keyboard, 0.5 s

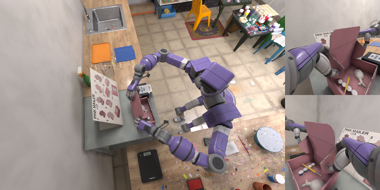R -82 909 436, 11 81 -58, -70 -36 -62, 43, tips 16 18 124, 21 76 125, 4 76 125, -12 76 122. L -30 909 264, -23 81 54, 92 36 -15, 43, tips 16 -18 124, 21 -77 125, 4 -76 125, -13 -76 122. Base. Camera 1065, -3 89 45, 100 3 0

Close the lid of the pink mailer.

R> d19 f21 w6 k5 j16 x1 thumb 0 -1 1 index 1 0 0 L> d18 f22 w6 k5 j16 x1 thumb -1 1 0 index 0 2 0
